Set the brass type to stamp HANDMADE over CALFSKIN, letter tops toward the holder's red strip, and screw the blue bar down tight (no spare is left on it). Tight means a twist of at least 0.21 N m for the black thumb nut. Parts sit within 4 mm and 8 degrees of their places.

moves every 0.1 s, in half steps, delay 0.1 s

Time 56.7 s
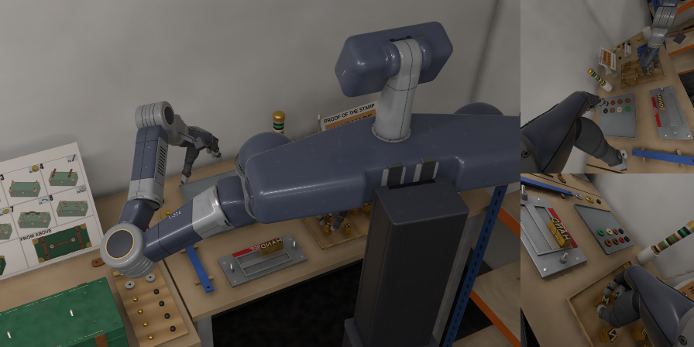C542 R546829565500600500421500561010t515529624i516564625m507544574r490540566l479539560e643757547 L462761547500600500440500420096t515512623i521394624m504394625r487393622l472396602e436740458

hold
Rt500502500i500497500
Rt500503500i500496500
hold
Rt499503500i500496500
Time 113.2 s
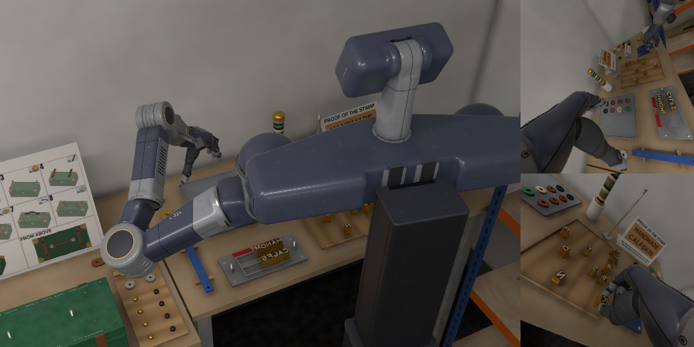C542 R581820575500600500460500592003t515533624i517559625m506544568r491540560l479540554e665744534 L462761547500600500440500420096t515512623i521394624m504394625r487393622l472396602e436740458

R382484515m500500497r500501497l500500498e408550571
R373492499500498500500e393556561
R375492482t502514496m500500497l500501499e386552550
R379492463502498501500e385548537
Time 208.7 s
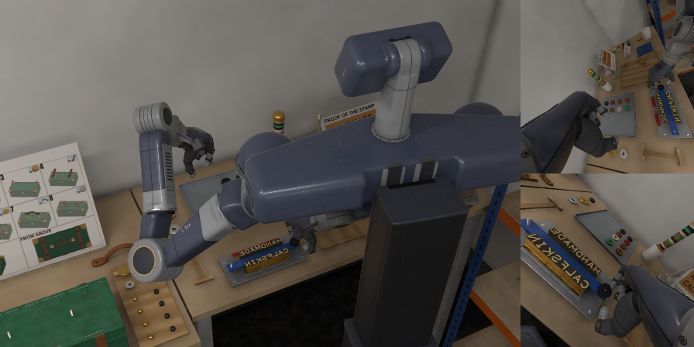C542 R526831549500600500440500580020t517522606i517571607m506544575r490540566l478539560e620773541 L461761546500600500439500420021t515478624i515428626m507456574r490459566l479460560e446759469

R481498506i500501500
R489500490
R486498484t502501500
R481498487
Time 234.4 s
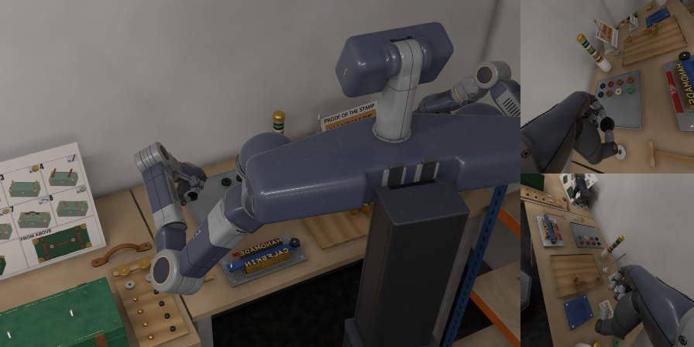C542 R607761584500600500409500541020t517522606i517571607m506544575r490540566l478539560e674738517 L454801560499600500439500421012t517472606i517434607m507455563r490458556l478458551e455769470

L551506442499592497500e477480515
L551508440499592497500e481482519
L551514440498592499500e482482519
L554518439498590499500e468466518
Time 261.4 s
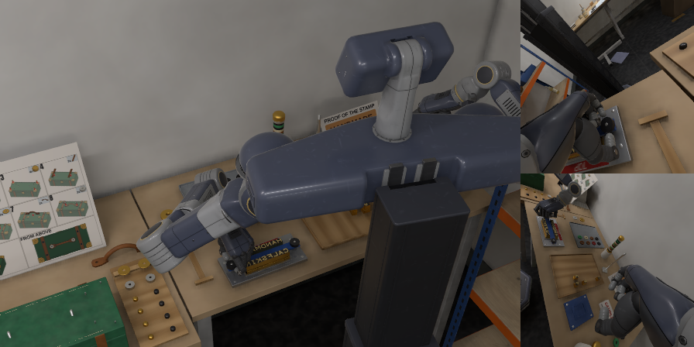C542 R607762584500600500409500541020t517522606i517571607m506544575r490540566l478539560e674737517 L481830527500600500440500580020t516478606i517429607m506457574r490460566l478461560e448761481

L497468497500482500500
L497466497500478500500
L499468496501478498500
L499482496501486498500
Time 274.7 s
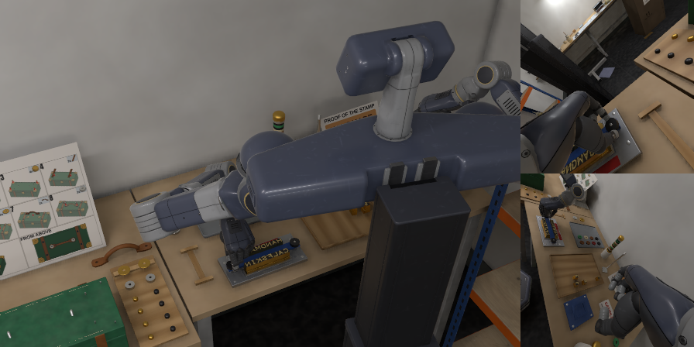C542 R607762584500600500409500541020t517522606i517571607m506544575r490540566l478539560e674737517 L481827528501600496466504594010t519470624i515435626m507455562r490457556l478458551e443751493

Lt499463482i509542477
hold
L499500497500500500500
Lt498463482
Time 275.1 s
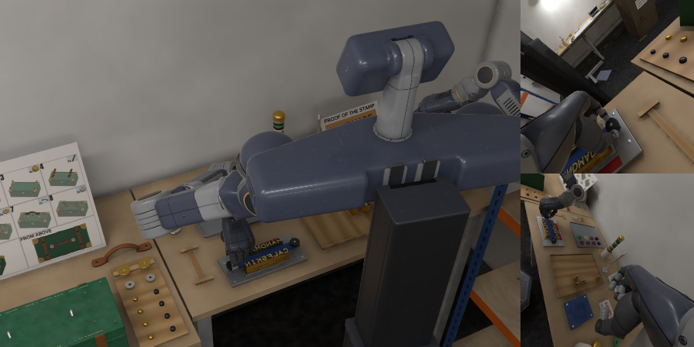C542 R607762584500600500409500541020t517522606i517571607m506544575r490540566l478539560e674737517 L481827528501600496468504595010t519470624i515435626m507455562r490457556l478458551e443751494

hold
hold
L499500497500500500500
Lt497463482
hold
hold
L499500497500500500500
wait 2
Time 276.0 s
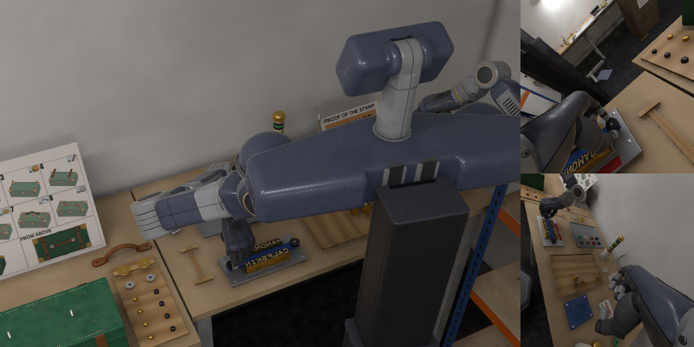C542 R607762584500600500409500541020t517522606i517571607m506544575r490540566l478539560e674737517 L481827528501600496467504594009t518469624i515435625m507455562r490457556l478458551e443751494

Lt497463482
hold
Lt497478492i505526490
Lt500498500i500503500
Lt501501500i499499500
Lt501502500i497498500
Lt500503499i499497499
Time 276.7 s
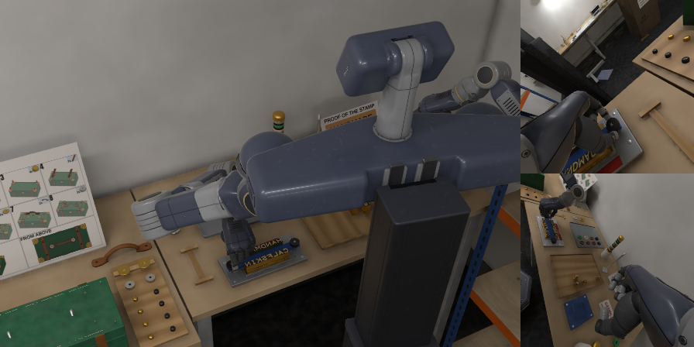C542 R607762584500600500409500541020t517522606i517571607m506544575r490540566l478539560e674737517 L481827528501600496467504594012t517471624i516434626m507455562r490457556l478458551e443751494

Lt500507499i500494499m500500502r500501502l500501501
Lt499507500i500493499m500502507r500502504l500502504
Lt498504501i500496500m500502507r500503505l500501503
L499500497498492499500i500499500m499502508r500501506l501501505
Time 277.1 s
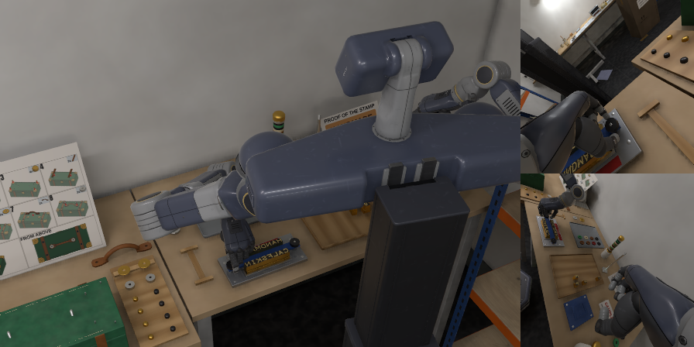C542 R607761584500600500409500541020t517522606i517571607m506544575r490540566l478539560e674737517 L481827528501600496467504594021t517477624i515428625m507455565r490458557l478459552e443751494

L494502498496472499500i500502500m499500505
L492502497496454499500m500500504r500500502l500500503
L497500497498446499500r500500502l500500502
L499500497498456499500r500500502l500500502
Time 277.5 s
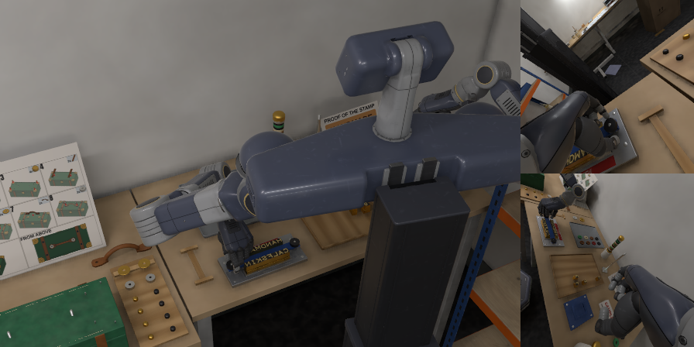C542 R607762584500600500409500541020t517522606i517571607m506544575r490540566l478539560e674737517 L480828527503600494450506586021t516478625i515427625m506457573r490459563l479460557e443753490

L499500497501478498500
Lr500500502
L500498500500500500500l500501501
hold
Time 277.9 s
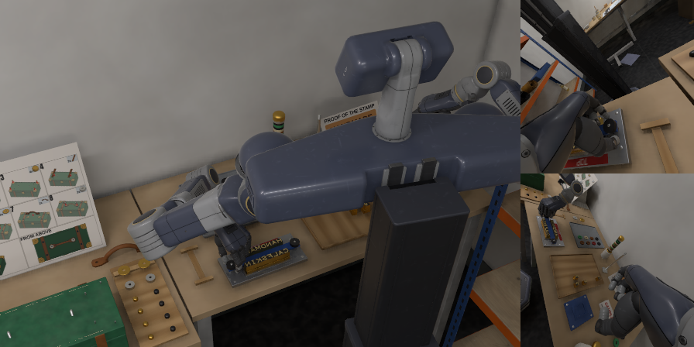C542 R607761584500600500409500541020t517522606i517571607m506544575r490540566l478539560e674737517 L480828527505600495434507574021t516478625i515428625m507457574r490459565l478460559e443755484

L501500498
hold
hold
hold
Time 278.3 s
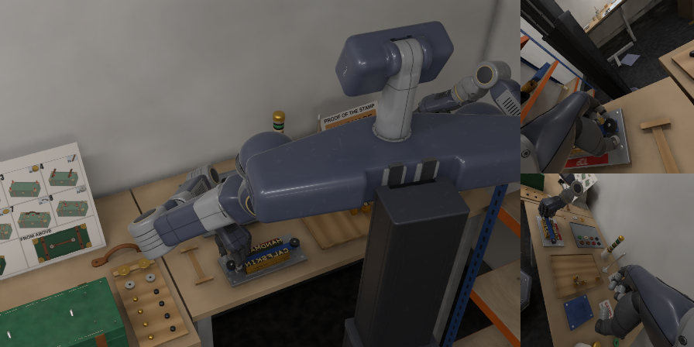C542 R607761584500600500409500541020t517522606i517571607m506544575r490540566l478539560e674737517 L480828527505600494434507574021t516478625i515428625m507457574r490459566l478461560e443755484

L501500496
hold
L499500497
hold
Lt499496500i500503500
Lt499494500i500504500
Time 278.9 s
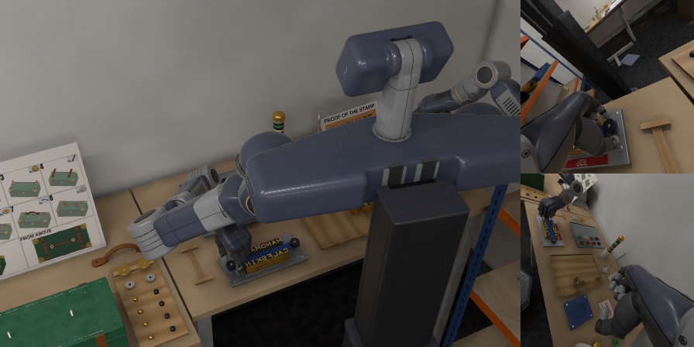C542 R607761584500600500409500541020t517522606i517571607m506544575r490540566l478539560e674737517 L480828527505600494434507575021t516478625i515428625m507457574r490459566l478461560e443755484

Li500504500
Lt500495500i500504500
Lt500495500i500504500
Lt500500499i500504500
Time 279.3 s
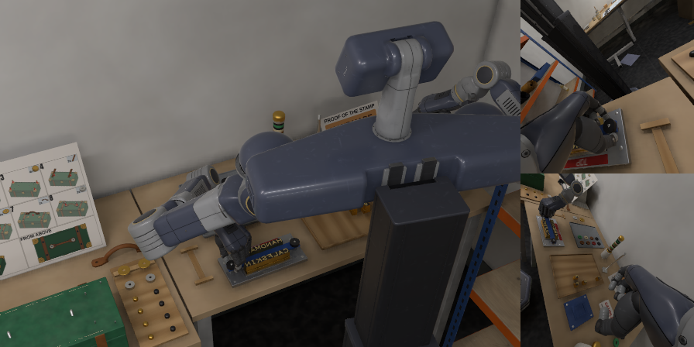C542 R607761584500600500409500541020t517522606i517571607m506544575r490540566l478539560e674737517 L480828527505600494434507574013t515473625i515432625m507457574r490459566l478461560e443755484

Lt501494498i501505499
Lt502478493i503520494m500499498r500500498l501499498
Lt504464485i506533485m500500497r500500497
Lt505459481i507537481m500500497l501499497
Li507538480m500500497r500500497
Lm500500497r500500497l500500498
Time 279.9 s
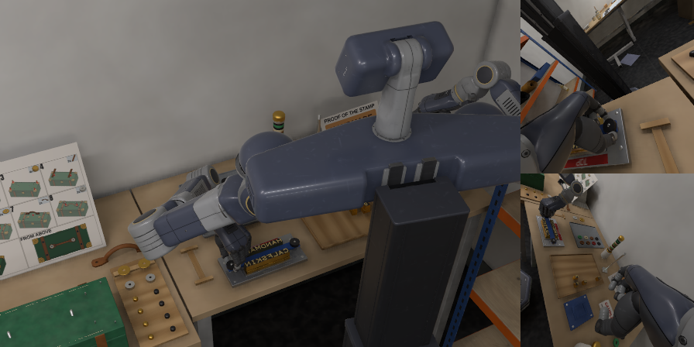C542 R607761584500600500409500541020t517522606i517571607m506544575r490540566l478539560e674737517 L480828527505600494434507574009t515470624i515435625m507457571r490459563l479460557e443755484

Lm500500497l500500498
Lt505460480m500500497r500500497l500500498
hold
Lm500500497r499500497l500499498
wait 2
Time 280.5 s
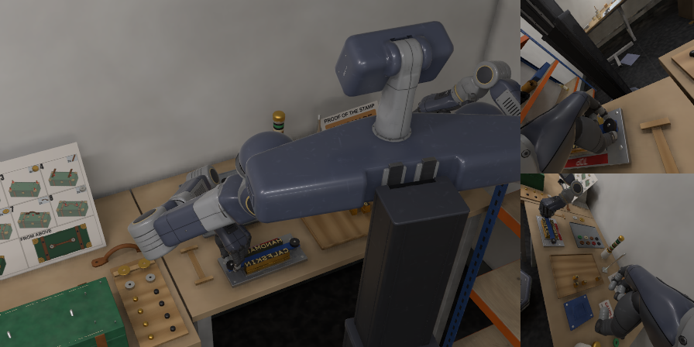C542 R607761584500600500409500541020t517522606i517571607m506544575r490540566l478539560e674737517 L480828527505600494434507574009t515470624i516435625m507456565r490459559l479460554e443755484

L501498496500510500500m500499498r500499498l500499498
L501498496500522500500e498490525
L501498496500526500500
L501498496500528500500
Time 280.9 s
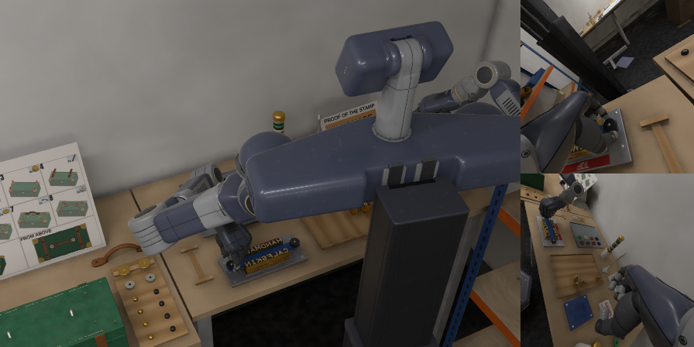C542 R607761584500600500409500541020t517522606i517571607m506544575r490540566l478539560e674737517 L480828527504600494441507581010t517470624i515435625m507456563r490459557l478458552e443754486

L501498496500528500500r500498499
L499498496500526500500
L498498495500518500500t499461481
hold
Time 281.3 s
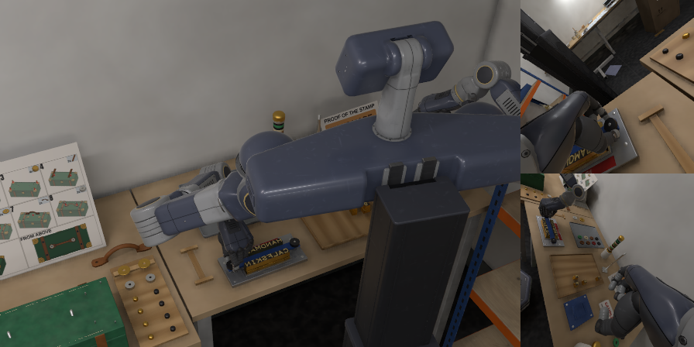C542 R607762584500600500409500541020t517522606i517571607m506544575r490540566l478539560e674737517 L481828528503600494457507590010t521470624i515435625m507456563r490457556l478458551e443753491

L498498495
Lt496461481
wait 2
L498498495498510499500
L498498495498520499500
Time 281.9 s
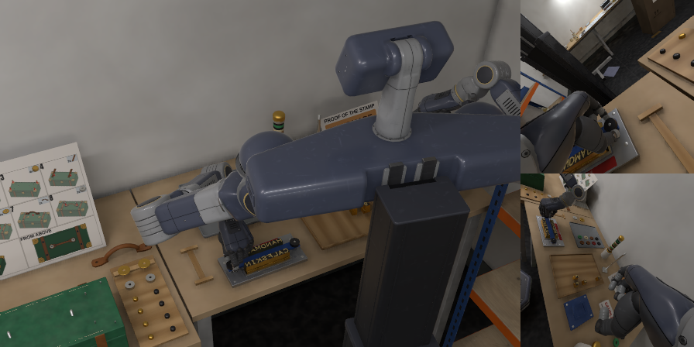C542 R607762584500600500409500541020t517522606i517571607m506544575r490540566l478539560e674737517 L481828527503600494458507591010t521470624i515435625m507456563r490457556l478458551e443753492

L498498495499524502500t495461481
L498498495499524502500
L498498495500522500500
L498498495500522500500e501488522
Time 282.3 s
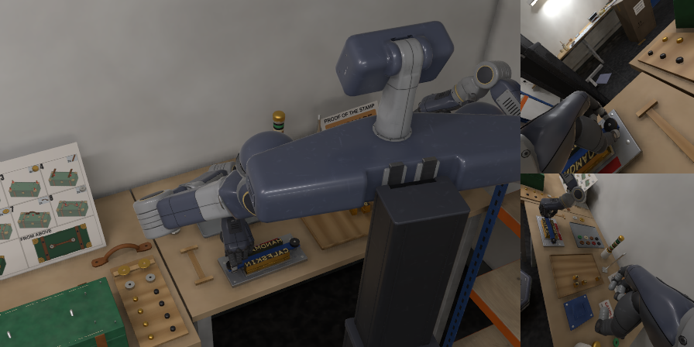C542 R607762584500600500409500541020t517522606i517571607m506544575r490540566l478539560e674737517 L481828527502600493473507596010t521470624i515435625m507456563r490457556l478458551e444752495

Lt493461481i507539479
hold
hold
L498498495500512500500
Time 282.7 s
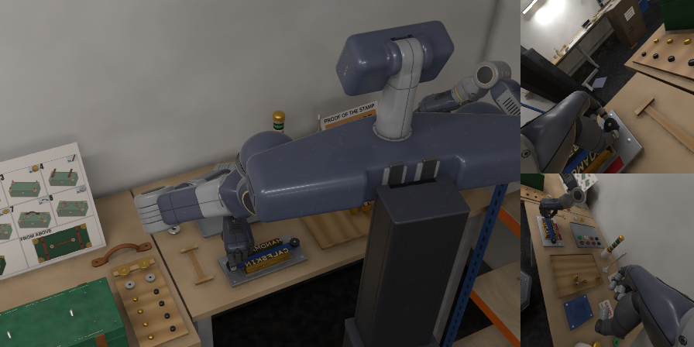C542 R607762584500600500409500541020t517522606i517571607m506544575r490540566l478539560e674737517 L481828527501600493479507598009t514469624i515435625m507456563r490457556l478458551e444750498

L495498496500518500500t502463482
L495500496498520499500
L493500495497522501500
L493500495499522502500
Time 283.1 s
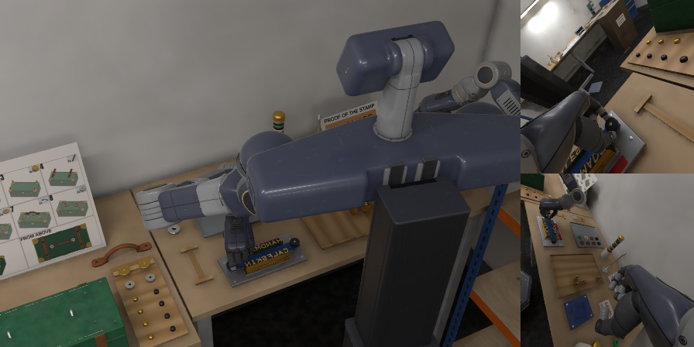C542 R607762584500600500409500541020t517522606i517571607m506544575r490540566l478539560e674737517 L481828527501600493490507599008t514469624i515435625m507456563r490457556l478458551e444750499

L491500495499520502500
L491502495497514501500
L491502495
hold
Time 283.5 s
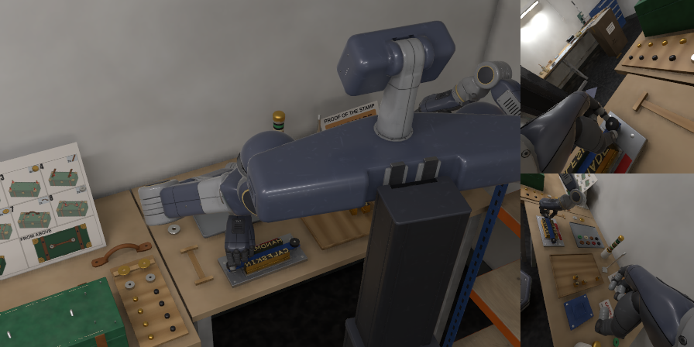C542 R607762584499600500409500541020t517522606i517571607m506544575r490540566l478539560e674737517 L482828527500600493500507600009t517469624i515435625m507456563r490457556l478458551e445749502

hold
L497500497500500500500
hold
Lt496463482
hold
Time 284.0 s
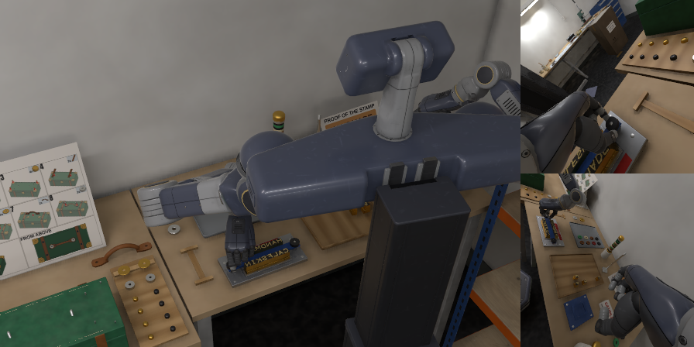C542 R607762584500600500409500541020t517522606i517571607m506544575r490540566l478539560e674737517 L482828528501600494499506600009t517469624i515435625m507456563r490457556l478458551e445749501

L499500497500500500500
hold
hold
Li507540478
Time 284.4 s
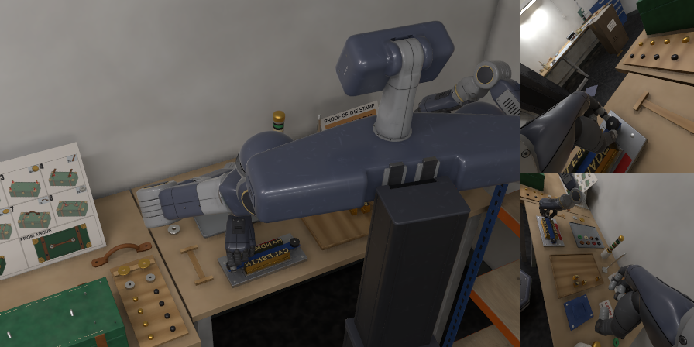C542 R607762584500600500409500541020t517522606i517571607m506544575r490540566l478539560e674737517 L482828528501600495497505600008t517468624i515435625m507456563r490457556l478458551e444749501

L499500497500500500500
hold
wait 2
Lt499471488i506533484
Lt497488496i502514496
